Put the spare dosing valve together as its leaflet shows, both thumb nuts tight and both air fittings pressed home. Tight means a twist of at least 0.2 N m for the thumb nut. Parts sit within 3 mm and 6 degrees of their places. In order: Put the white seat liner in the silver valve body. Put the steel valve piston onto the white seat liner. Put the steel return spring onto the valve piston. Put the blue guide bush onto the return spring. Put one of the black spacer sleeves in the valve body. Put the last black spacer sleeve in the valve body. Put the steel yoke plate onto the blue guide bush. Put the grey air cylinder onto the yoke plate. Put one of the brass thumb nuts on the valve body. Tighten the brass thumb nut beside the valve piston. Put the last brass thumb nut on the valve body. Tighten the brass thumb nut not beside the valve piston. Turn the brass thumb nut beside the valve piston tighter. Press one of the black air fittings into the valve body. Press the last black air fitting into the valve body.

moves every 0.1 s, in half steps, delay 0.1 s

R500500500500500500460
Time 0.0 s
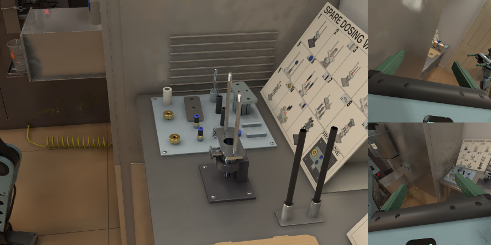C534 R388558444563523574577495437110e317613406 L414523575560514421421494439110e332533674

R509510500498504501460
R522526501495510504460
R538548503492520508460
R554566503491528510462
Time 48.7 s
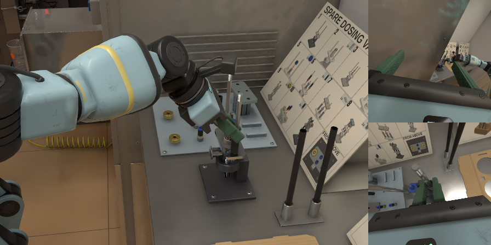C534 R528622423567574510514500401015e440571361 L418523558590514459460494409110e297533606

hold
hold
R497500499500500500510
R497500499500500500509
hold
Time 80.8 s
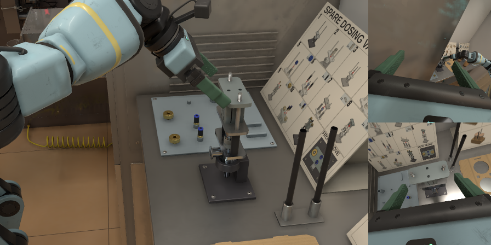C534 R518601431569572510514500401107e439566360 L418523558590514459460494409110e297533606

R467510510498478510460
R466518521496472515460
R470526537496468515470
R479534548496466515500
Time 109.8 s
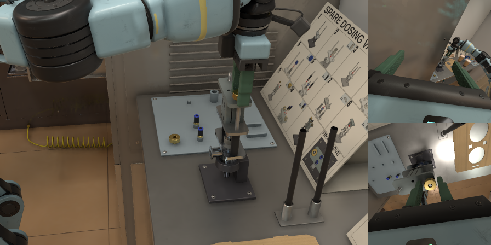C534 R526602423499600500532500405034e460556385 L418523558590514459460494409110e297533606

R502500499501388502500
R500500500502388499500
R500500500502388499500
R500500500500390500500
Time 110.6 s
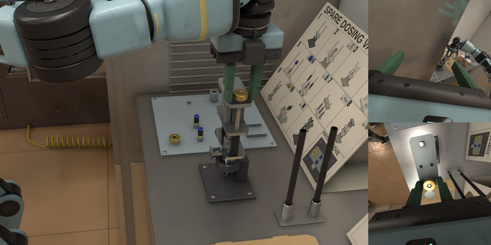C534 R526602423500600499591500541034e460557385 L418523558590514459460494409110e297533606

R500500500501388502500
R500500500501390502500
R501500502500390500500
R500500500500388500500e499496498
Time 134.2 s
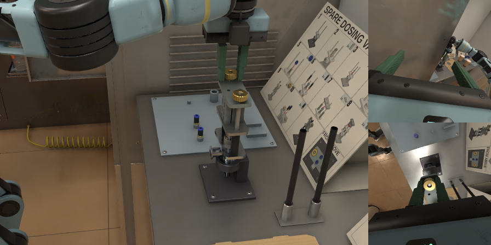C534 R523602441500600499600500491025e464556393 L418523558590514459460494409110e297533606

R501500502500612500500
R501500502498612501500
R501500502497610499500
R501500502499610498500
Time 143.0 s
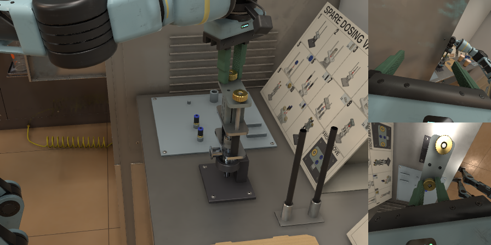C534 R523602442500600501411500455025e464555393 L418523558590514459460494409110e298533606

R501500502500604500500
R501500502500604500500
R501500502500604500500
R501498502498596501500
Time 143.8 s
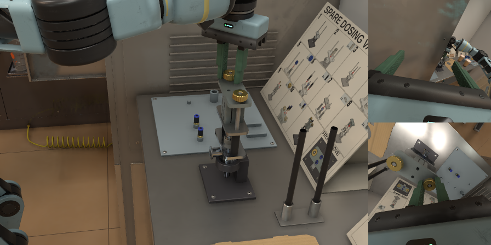C534 R523602442500600500417500555025e464555393 L418523558590514459460494409110e297533606

R501498502500498500510
R501498502500498500509
R500500500
hold
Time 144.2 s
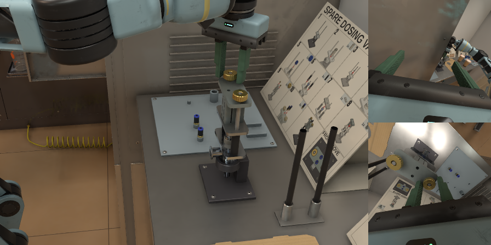C534 R524602442500600500416500555034e464554393 L418523558590514459460494409110e297533606

R499500498500492500500
R500500500500454500500
R500500500502412499500
R500500500502392499500e499496498
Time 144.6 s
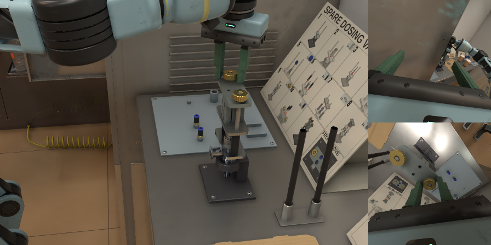C534 R523602442500600501403500524034e464555393 L418523558590514459460494409110e297533606

R500500500500390500500
R500500500500388500500
R500502500501390502500
R500500500501390502500
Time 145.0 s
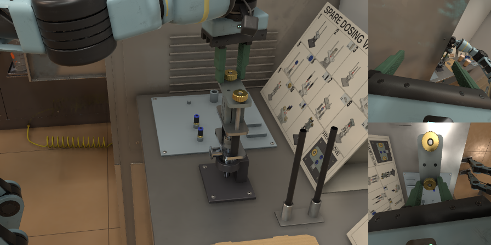C534 R523602442500600501417500444034e464555393 L418523558590514459460494409110e297533606

R500500500500388500500
R500500500502390499500
R500500500502390499500
R499500498500390500500e500496500
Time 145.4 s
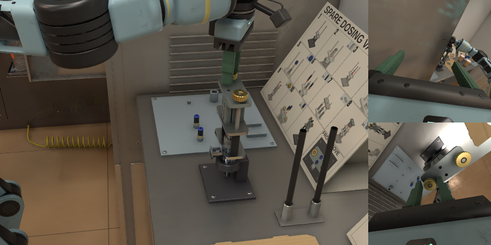C534 R523602442499600501485501401034e464556393 L418523558590514459460494409110e297533606

R500500500500388500500
R500498500501388502500
R500500500501388502500
R500502500502390499500
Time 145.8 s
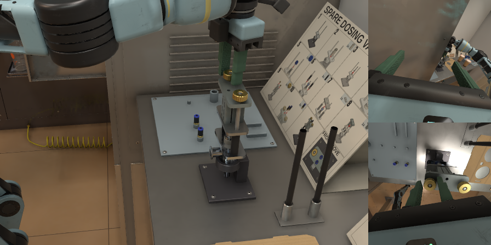C534 R523602442499600499564500423034e464556394 L418523558590514459460494409110e297533606

R500500500502390499500
R500498500500388500500e500496500
R500500500501388502500
R500500500501388502500
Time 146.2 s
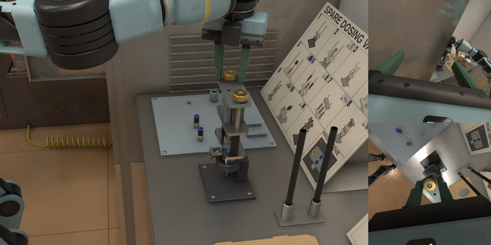C534 R523602442500600499600500496034e464556393 L418523558590514459460494409110e298533606

R500500500500390500500
R500500500502390499500
R502500499501390502500
R502500499501390502500e497496499
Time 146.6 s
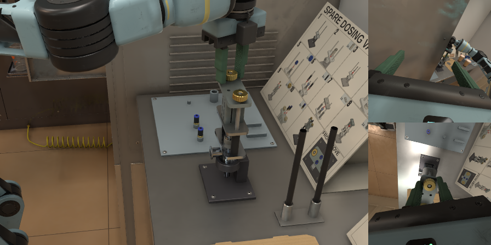C534 R523602441500600499571500571034e464557393 L418523558590514459460494409110e298533606

R501500502500388500500
R500500500502388499500
R500502500501388502500
R500500500500390500500
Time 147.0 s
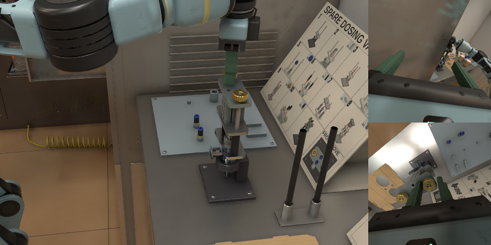C534 R524602442501600500495500600034e464557393 L418523558590514459460494409110e298533606

R500500500500398500500
R500500500500436500500
R500500500500476500500
hold
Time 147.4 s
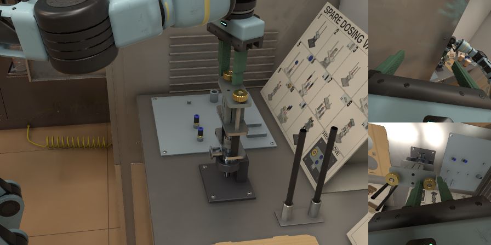C534 R524602442501600500448501585034e464557393 L418523558590514459460494409110e298533606

hold
R500500500500502500466
hold
hold
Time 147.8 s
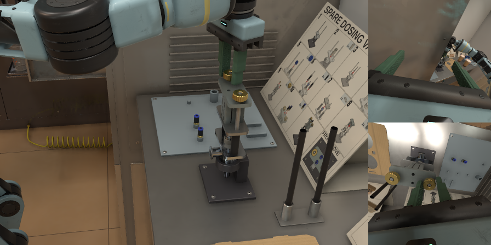C534 R524602442501600500448501586026e464557393 L418523558590514459460494409110e298533606

hold
R500500500501506502500
R500500500500546500500e501492502
R500500500500588500500
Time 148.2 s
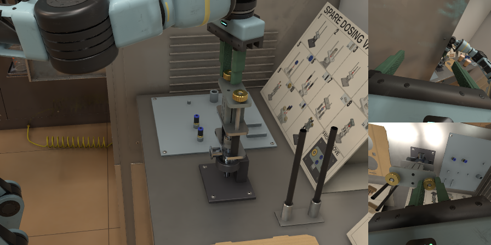C534 R524602442501600500461500592025e464557393 L418523558590514459460494409110e298533606

R498500501500608500500
R498500501498610501500
R498500501498612501500
R498500501497612499500
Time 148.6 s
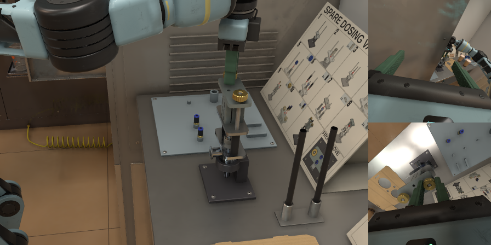C534 R524602441500600500540500592025e464557393 L418523558590514459460494409110e298533606

R498500501497610499500
R499500503498610501500e499492503
R499500503500610500500
R499500503498612501500
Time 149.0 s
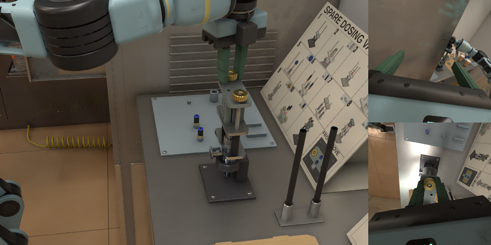C534 R523602441500600499595500532025e464556393 L418523558590514459460494409110e297533606

R499500503498612501500
R501500502499610498500
R501500502499610498500
R501500502500612500500
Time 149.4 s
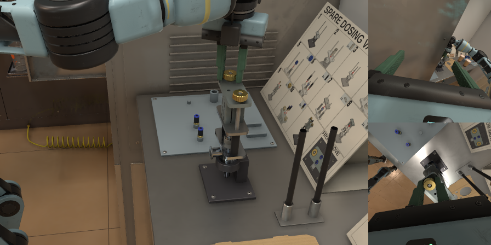C534 R523602441499600499587500451025e464556393 L418523558590514459460494409110e297533606

R501500502500612500500e500494500
R501500502500612500500
R501498502499612498500
R501498502497610499500
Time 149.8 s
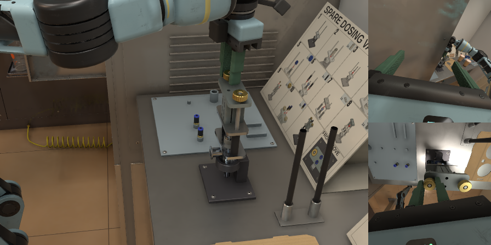C534 R523602441499600500522501402025e464556393 L418523558590514459460494409110e298533606

R501498502498610501500
R501498502497612499500
R501498502497612499500e497492499
R501498502499610498500
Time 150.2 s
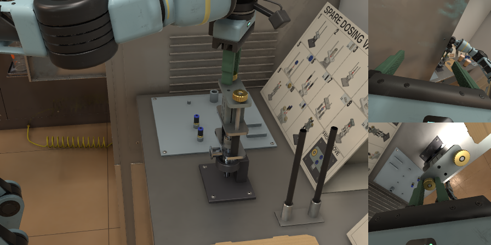C534 R523602442499600501443500418025e464555393 L418523558590514459460494409110e298533606

R501498502499610498500
R501498502498610501500
R500498500500610500500
R500498500500612500500
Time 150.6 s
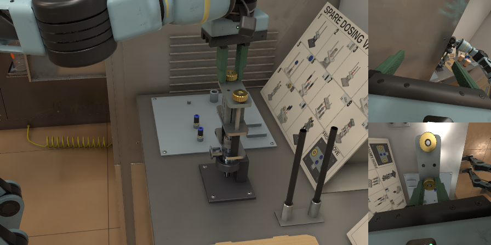C534 R523602442500600501401500487025e464555392 L418523558590514459460494409110e298533606

R500498500498612501500e498492501
R500498500498604501500
R500498500500566500500
hold
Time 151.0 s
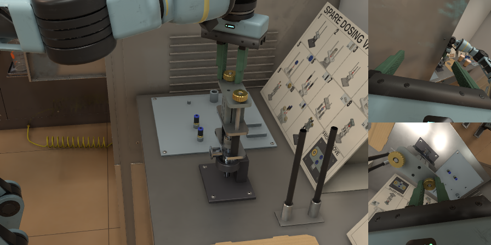C534 R524602442501600501415500553025e464554393 L418523558590514459460494409110e297533606

hold
R500498500500500500500
R500498500500500500510
R500498500500500500509
hold
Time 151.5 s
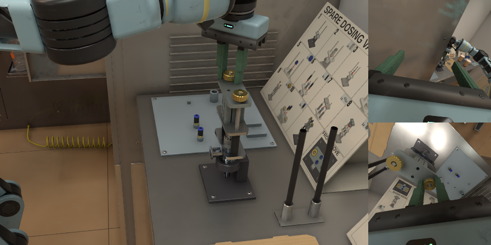C534 R524602442501600501416500555033e464554393 L418523558590514459460494409110e297533606

hold
R500502500500492500500
R500500500500454500500
R500500500500414500500
